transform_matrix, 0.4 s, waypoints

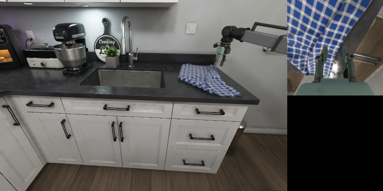R 686 434 1020, 3 1 -100, 30 -95 0, 44. Base. Camera -341 946 1314, 87 5 -50, 6 -100 1
matrix: 0.954 0.299 0.034 0.686 0.299 -0.954 0.008 0.434 0.035 0.002 -0.999 1.020; gripper: 0.044
base: 0.000 0.000 0.000

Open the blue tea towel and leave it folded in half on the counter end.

matrix: 0.693 0.721 0.020 0.642 0.721 -0.693 0.023 0.480 0.030 -0.002 -1.000 1.009
